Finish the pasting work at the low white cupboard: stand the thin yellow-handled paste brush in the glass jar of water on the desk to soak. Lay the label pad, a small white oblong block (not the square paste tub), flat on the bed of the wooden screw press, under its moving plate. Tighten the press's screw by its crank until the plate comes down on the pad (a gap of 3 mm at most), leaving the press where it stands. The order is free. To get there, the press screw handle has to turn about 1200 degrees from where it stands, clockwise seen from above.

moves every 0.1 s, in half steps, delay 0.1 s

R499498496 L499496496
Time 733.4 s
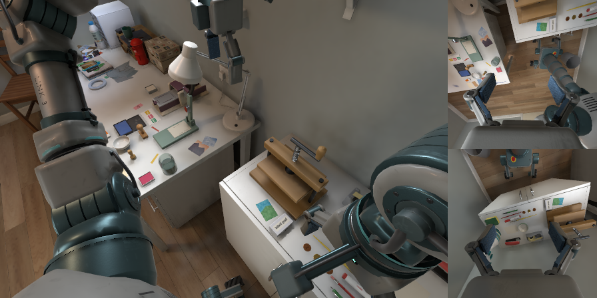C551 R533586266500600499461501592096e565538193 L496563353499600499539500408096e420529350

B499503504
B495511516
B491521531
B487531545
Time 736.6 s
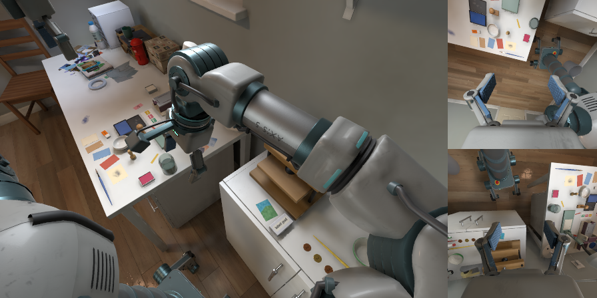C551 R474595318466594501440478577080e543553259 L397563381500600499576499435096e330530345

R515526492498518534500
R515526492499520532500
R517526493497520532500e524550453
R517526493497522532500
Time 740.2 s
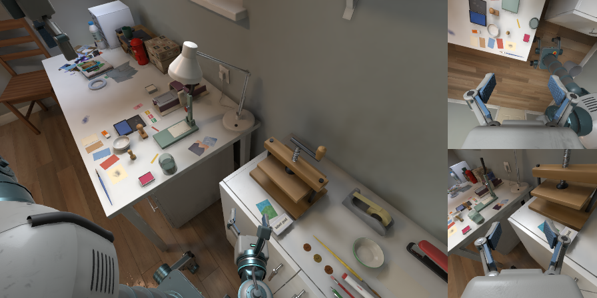C551 R510652310507533594597521486080e543612190 L397563381500600499576500435096e330530345

R522530491490538500500
R522530491490538496500
R522530491491536494500
R522530491489536492500
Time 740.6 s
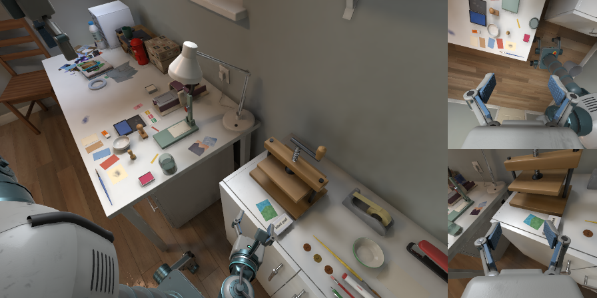C551 R515659308532539586589519458080e541621195 L397563381500600499576500435096e330530345

R522532491489538490500
R522530491489536490500
R522530491489536490500
R521526493489534490500
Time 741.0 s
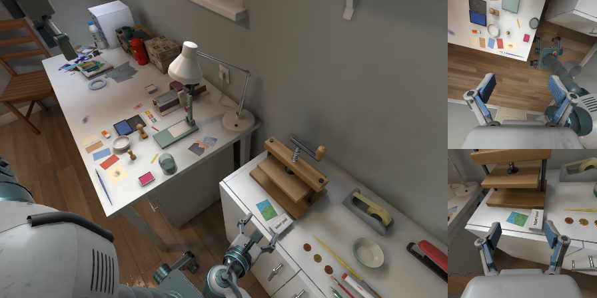C551 R520666307556542571575509435080e536631203 L397563381500600499576500435096e330530345

R517524495491528490500
R511516494495520493500
R507508495496514497500
hold
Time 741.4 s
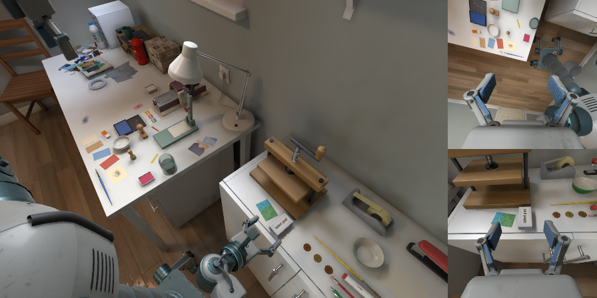C551 R523671306571542557562501422080e531639209 L397563381500600499576500435096e330530345

hold
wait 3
R501496496
hold
R501496496
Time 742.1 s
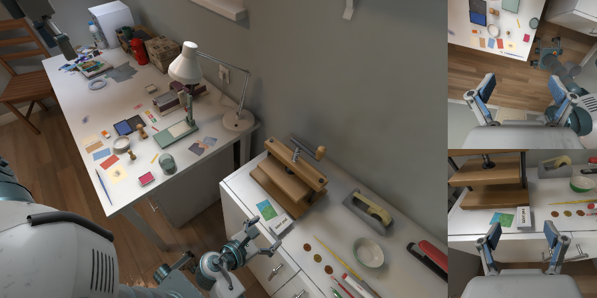C551 R523671305572543555561500421080e530640211 L397563381500600499576500435096e330530345

hold
hold
R504506501500500498486
R511516506
R520532513
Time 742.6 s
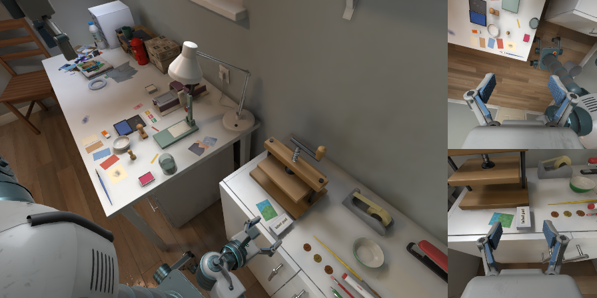C551 R524672306572542555561500421071e530640210 L397563381500600499576500435096e330530345

R527542519
R529542521
R529536519
R524524514
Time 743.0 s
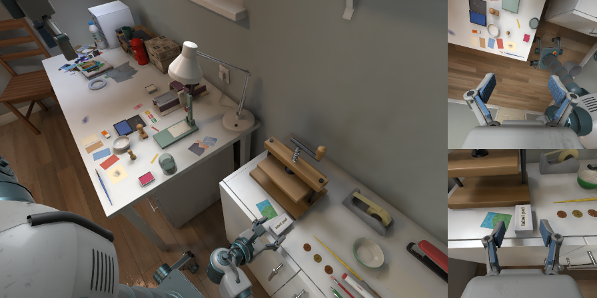C551 R530681310572542555561500421066e529641212 L397563381500600499576500435096e330530345

R515514510
R507506505
hold
hold
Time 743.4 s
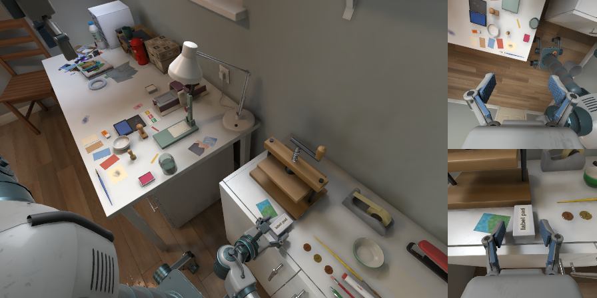C551 R533684313572542555561500421066e529642214 L397563381500600499576500435096e330530345

R501496496500500500460
R501498496500500500460
R500498498500500500460
R500498498500500500460
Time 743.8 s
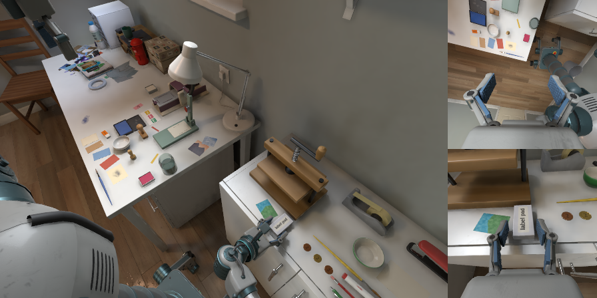C551 R533684312572542555561500421045e529642214 L397563381500600499576500435096e330530345

R498496498502500500461
hold
R500498498
hold
hold
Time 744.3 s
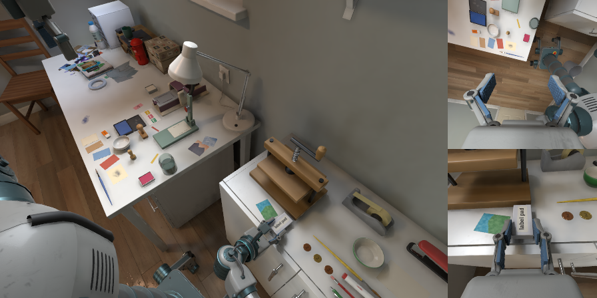C551 R533684313572542555561500421039e529642214 L397563381500600499576500435096e330530345

hold
R499488496
R496476497
R491460507
R481454519
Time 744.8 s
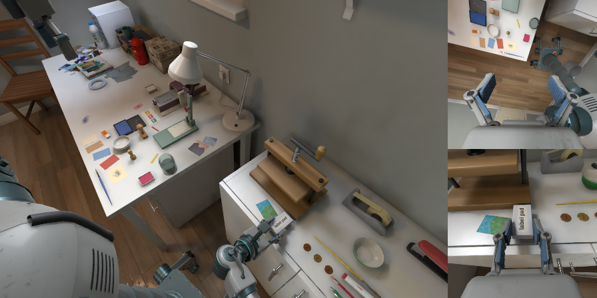C551 R532681313572542555561500421039e530641214 L397563381500600499576500435096e330530345

R467468543
R453486565500500500500
R453498567
R458498556
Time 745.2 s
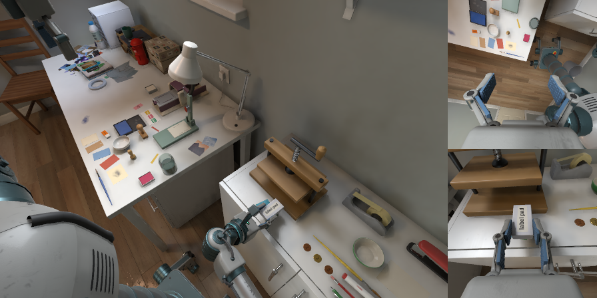C551 R524676324572542555561500421039e527645224 L397563381500600499576500435096e330530345

R472498538
R482498521
R493498507
R498496500
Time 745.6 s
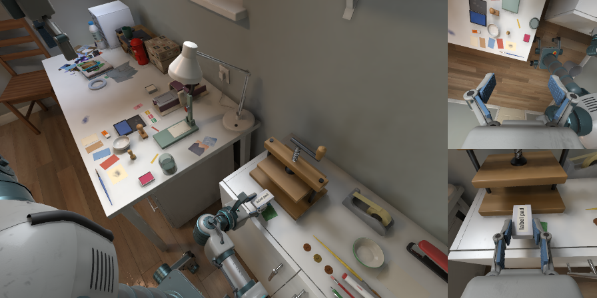C551 R519676332572542555561500421039e521648233 L397563381500600499576500435096e330529345

hold
hold
R508498503
R516498513
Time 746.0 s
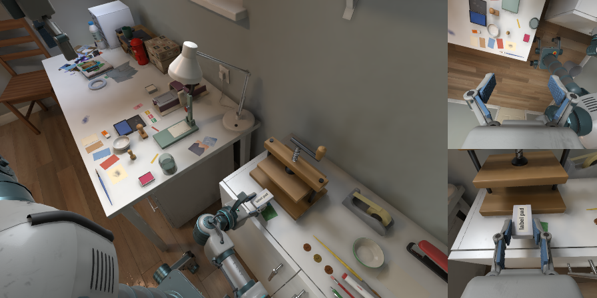C551 R519676332572542555561500421039e521648234 L397563381500600499576500435096e330529345

R528500525
R541500533
R547500536500502500500
R548500538
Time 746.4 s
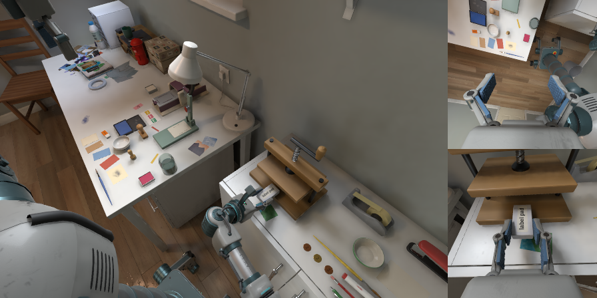C551 R526677338572542555561500420039e522647237 L397563381500600499576500435096e330529345

R547500536
R545498534
R540500527
R535500522
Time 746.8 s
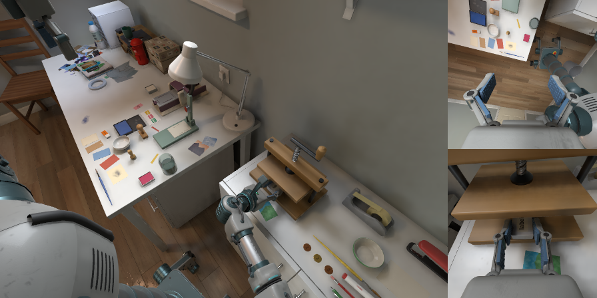C551 R536678347573542554560500420039e524644242 L397563381500600499576500435096e330529345

R522502514
R511504506
R504502501
hold
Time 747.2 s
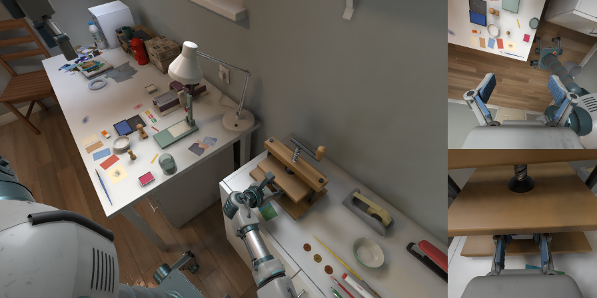C551 R541679350573542554560500420039e524643244 L397563381500600499576500435096e330530345

hold
R500498498500500500521
hold
hold
hold
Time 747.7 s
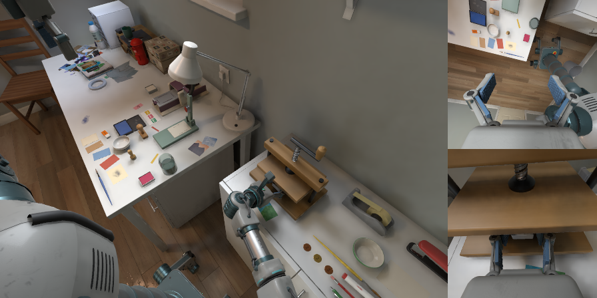C551 R541679350573542554560500420056e524643245 L397563381500600499576500435096e330530345

R499496496
R489496490e504498501
R477496480
R457494465
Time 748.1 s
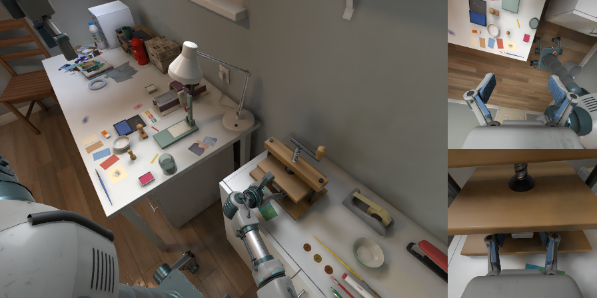C551 R540679349573542554560500420060e525643244 L397563381500600499576500435096e330530345

R439492450
R430478442500502502500
R434458447497504506500
R462428470494504509500
